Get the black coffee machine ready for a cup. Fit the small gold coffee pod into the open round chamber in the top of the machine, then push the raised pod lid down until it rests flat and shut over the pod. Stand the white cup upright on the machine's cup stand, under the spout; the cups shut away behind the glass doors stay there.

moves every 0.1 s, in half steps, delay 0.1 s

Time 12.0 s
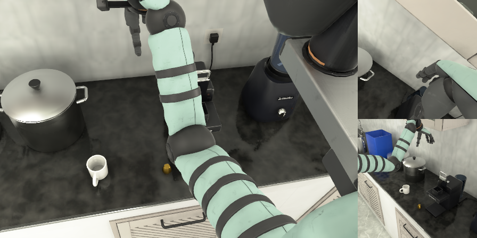C553 R477620401500600500479500598096t515488623i526605624m505606625r484606622l460602603e511630328

hold
Rm500498500
Rm500481499r501490501l500498501
Rm500456485r504458494l505476507
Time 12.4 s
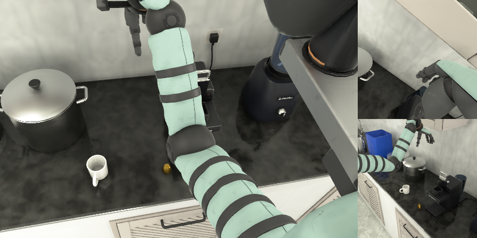C553 R477620401500600500479500598096t515488623i526605624m505605625r484606622l460602603e511630328

Rm500445462r505437467l511447495
Ri500499500m500459456r503449447l512440467
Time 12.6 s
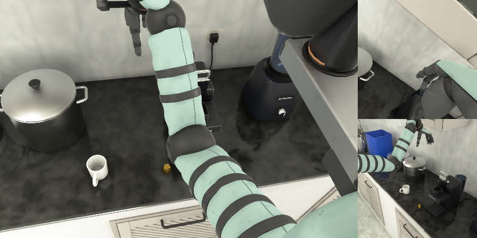C553 R477620401500600500479500598086t515488623i526605624m505572617r487577620l464587609e511630328

Rm500483469r501478457l507462454
Rr500496479l501490466
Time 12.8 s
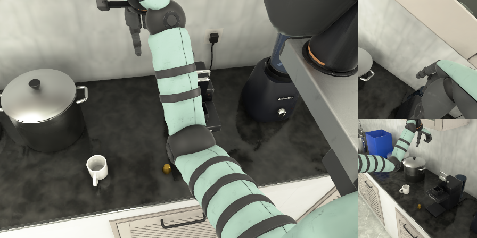C553 R477620401500600500479500598071t515488623i526604625m505544581r489539574l474537576e511630328

Ri500501500m500499494r500499493l499502485
Ri500499501m500500496r500500495l500501494
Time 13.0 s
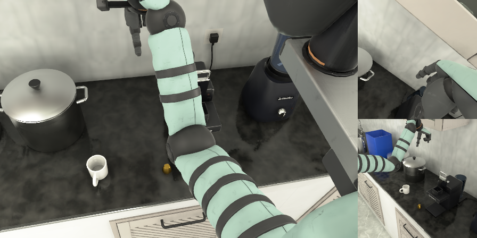C553 R477620401500600500479500598071t515488623i526605624m505544577r489539569l473538563e511630328

R504520494504496500500t500503501i499492501r500501497
R510550484513492503500t500507501i499488501
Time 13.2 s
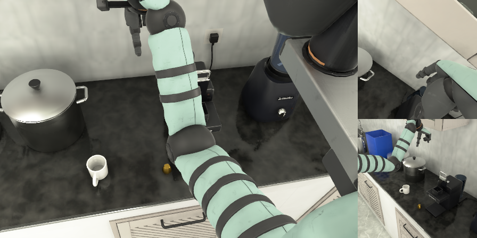C553 R477622401500600501478499598069t515488623i526602625m505544575r489539566l473538561e512632327

R515576477517488503500t500510501i499488500l500500499
R519590475515484499500t500511501i499490500
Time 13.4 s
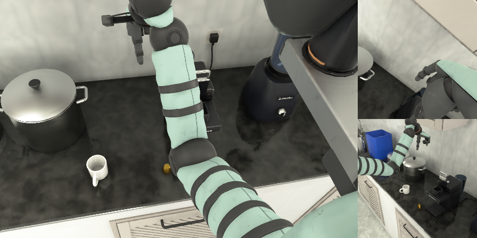C553 R478628399499600506475494597061t515493624i525594626m505544575r489540566l473538560e513637325

R520596472514484497500t500510500i499490500
R520598472512486496500t500511500i500495500
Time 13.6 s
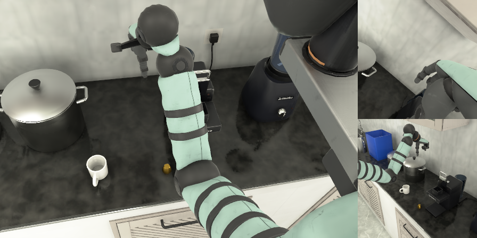C553 R481641395499599513468487594049t515501625i524587626m505544575r489540566l473538560e518653314

R519600475509486496500t500510500i500495500
R520598477508484494500t500504500i500494500m500500499r500500499
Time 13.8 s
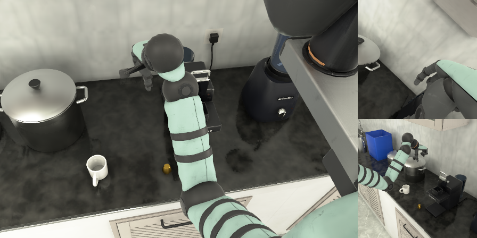C553 R483649393500599516464485592043t515506625i524584626m505544575r489540566l473538560e520657311

R520598477508484494500t501514499i499482498m500500497r500500497l500500498
R519598479508486494500t500501500i500499500m500499500r500501500l500499500
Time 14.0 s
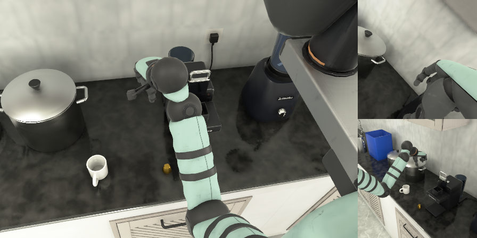C553 R485660391501598519458483589037t515510625i523580626m505544574r489540566l473538560e524665303

R520600481507486492500t500503500i500499500r500500501l500500501
R521600483508484489500t499496500i501509501m500500501l500500501
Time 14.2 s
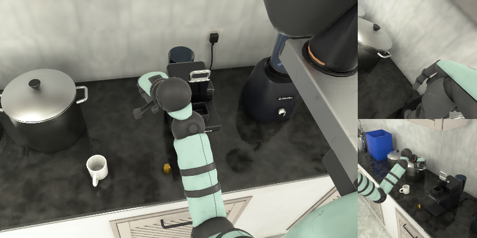C553 R487671389503597522452482586030t516514624i523575625m505543574r489540565l473537559e527671295

R521600483508484489500
R521600483506486490500
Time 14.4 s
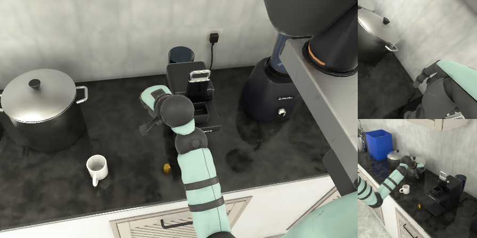C553 R489682387505597525446482582033t515513624i523579626m505543574r489540566l473537560e530675288

R521598485506488490500t500499500
R518598482506488490500
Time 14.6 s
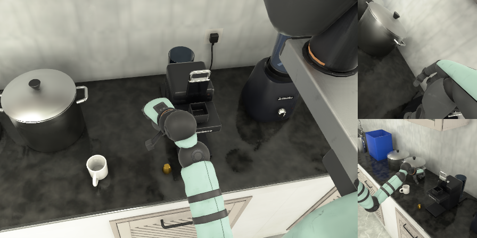C553 R492693385508596528441482579035t515512624i524581626m505544574r489540566l473537560e533678281

R519600479506488490500
R521598480504488489500
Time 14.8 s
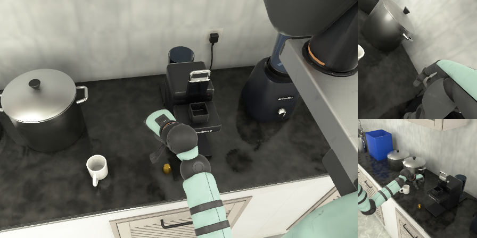C553 R495707383511594531436483575036t515511624i524581626m505544574r489540566l473537560e536681273

R519598479503488487500
R517596480504488489500
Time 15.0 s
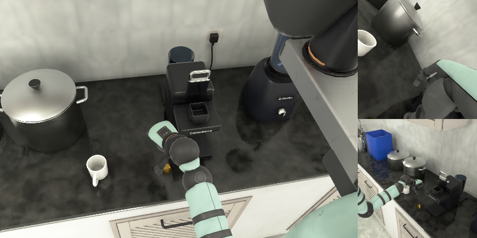C553 R496715381513594532433485572036t515511624i524581626m505544574r489540566l473537560e537681271

R517588480502490490500
R517574485502492490500
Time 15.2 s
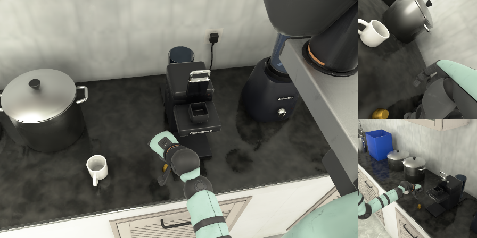C553 R498726379516593533429487569036t515511624i524581626m505544574r489540566l473537560e538682268

R509546491
R504520494
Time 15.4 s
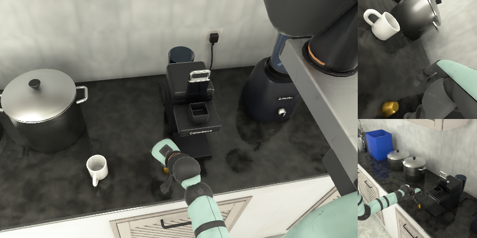C553 R500733377518592534427489567036t515511624i524581626m505544574r489540566l473537560e539683266

hold
hold
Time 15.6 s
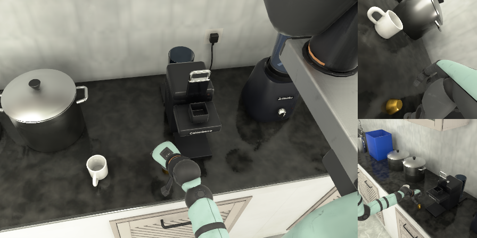C553 R500734377518592535427489567036t515511624i524581626m505544574r489540566l473537560e539683265

R501504502
R504530507t500504500i500496500
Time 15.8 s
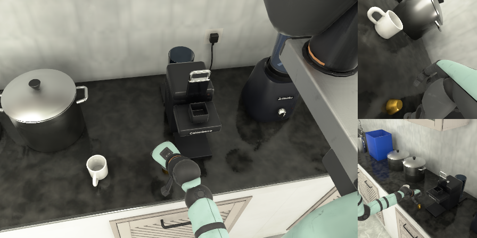C553 R500735377518592535427489567036t515511624i524581626m505544574r489540566l473537560e539683265

R506558513t500505500i499495500
R507560514t500505500i500495500
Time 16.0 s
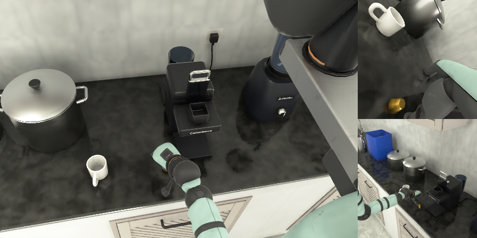C553 R501741379518592534427489567032t515514624i523578626m505544574r489540566l473537560e538682267

R504548513t500504500i499495500
R502526508t500503500i499494500
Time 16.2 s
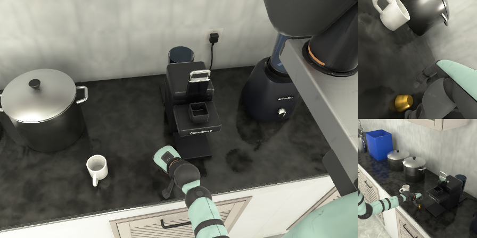C553 R502746380518592534427489567029t515516624i523576626m505544574r489540566l473537560e538682269

R501508502t500503500i499494500
Rt500504500i499494500
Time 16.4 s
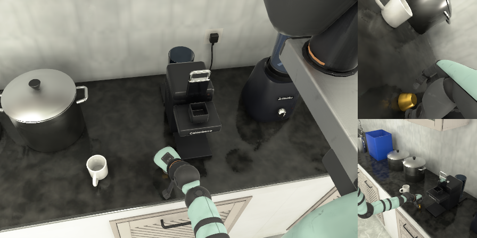C553 R502748380518592534427489567025t515518624i523572626m505544574r489540566l473537560e538682270

Rt500504500i499494500
Rt500504500i499494500
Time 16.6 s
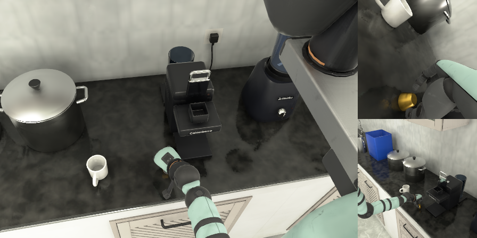C553 R502748380518592535427489567020t515521624i522568626m505544574r489540566l473537560e538682270

Rt500504500i499494500
Rt500505500i499493500
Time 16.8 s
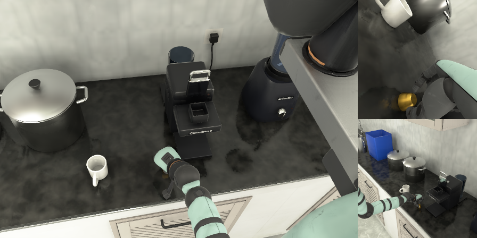C553 R502748380518592535427489567017t515522624i522565626m505544574r489540566l473537560e538682270

Rt500505500i499493500
Rt500505500
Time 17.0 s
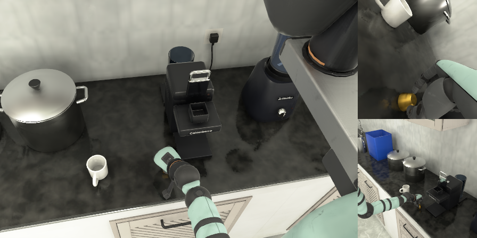C553 R502748380518592535427489567013t515525625i522561626m505544574r489540566l473537560e538682270

Rt500505499i499494498r500500499
Rt501511497i499489495m500500497r500500497l500500498
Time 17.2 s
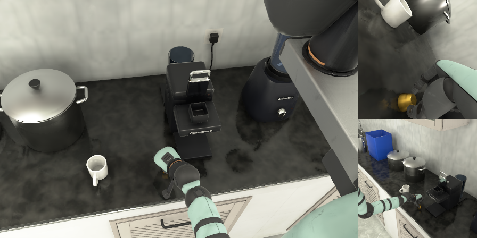C553 R502748380518592535427489567012t515525625i522560627m505544574r489540566l473537560e538682270

Rt502515495i499485493
Rt502515496m500500497r500500497l500500497
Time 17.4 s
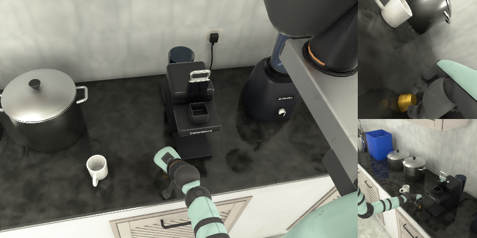C553 R502748380518592535427489567011t514526624i522559626m505544572r489540564l473538559e538682270

Rt503516496i499485495m500500497r500500497
R500494500m500500497l500500498
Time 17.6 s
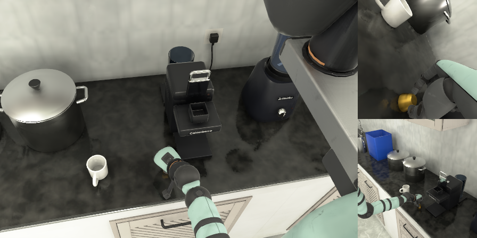C553 R502748380518592535427489567010t514526624i521559625m505544571r489540563l473538557e538682270

R503468496503500501500m500500497r500500497l500500498
R504440491504500504500
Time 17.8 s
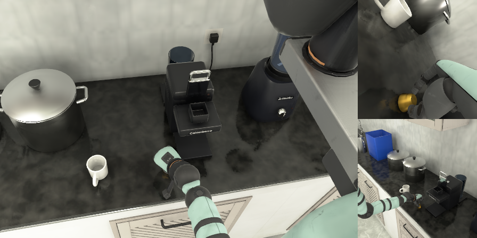C553 R502746380518592535427489567010t514526624i521559626m505544568r489540561l473538556e538682270

R511420481505498511500m500500497r500501497l500500498
R515406477509498513500
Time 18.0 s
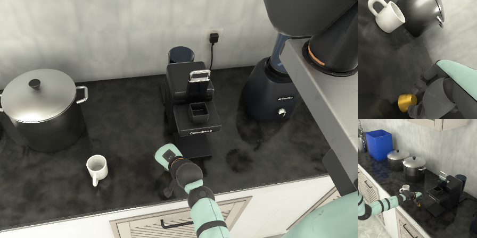C553 R502738379515592537427485567010t514526624i521559626m505544567r489540559l473538555e539683267

R518404478510498511500m500500497r500501498l500501498
R517402485509498509500
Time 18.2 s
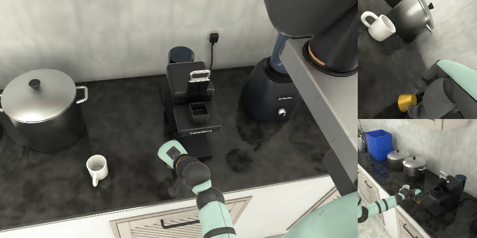C553 R504727376510591540427479565010t514526624i521559626m505544565r488541558l473538554e541683262

R520402499508498507500
R521404510509498504500m500501498r500501499l500501499
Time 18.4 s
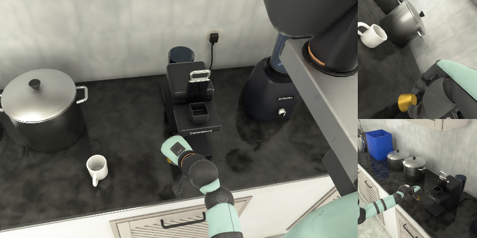C553 R506716375507590544427475564010t514526624i521559626m505544564r488541557l473538553e542684259

R521404525510500502500
R522408536509500500500
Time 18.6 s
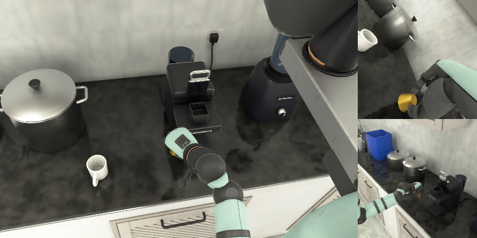C553 R508706377506588547428471563011t514526624i521559626m505544563r488542556l473539552e543684260

R528414547508500498500t504516496i499484494r500501499l500501499
R533422553504500496500
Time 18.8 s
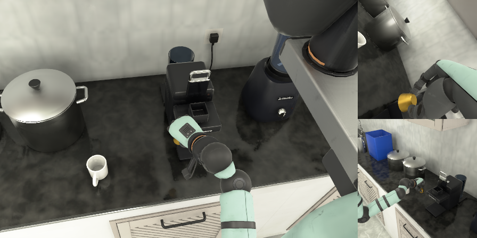C553 R511695381506586550428469562011t514526624i521559626m505545562r488542556l472539552e543683265

R539436565498500492500
R546454575490502489500
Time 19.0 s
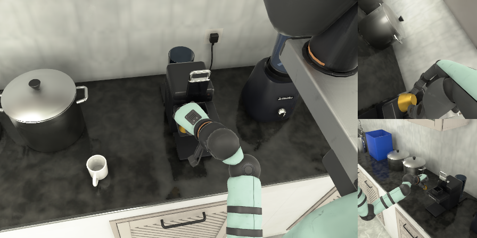C553 R515687388508585552427470561011t514526624i521559626m505545562r488543555l472540551e544681273

R548476579479502488500
R546496573474502488500
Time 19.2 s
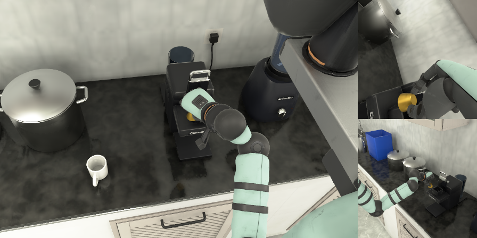C553 R522683398514589544426479564011t514526624i521559626m505545562r488543555l472540551e548673293

R529510559480500492500
R511518539488500495500
